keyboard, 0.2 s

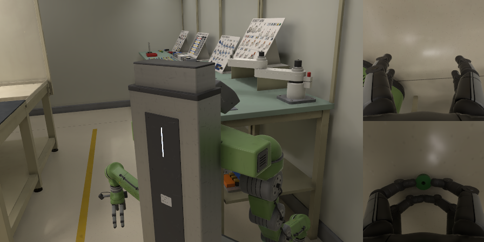R 520 1197 1299, 0 100 0, -81 0 59, 24, tips 19 -20 131, 18 20 131, -18 6 130, -18 -6 130. L -353 936 1395, 0 100 0, -11 0 99, 126, tips 18 74 147, 18 -74 147, -18 -74 147, -18 74 147. Base. Camera 1196, -1 30 95, 100 4 0

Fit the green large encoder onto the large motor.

R> r5 w1 x15
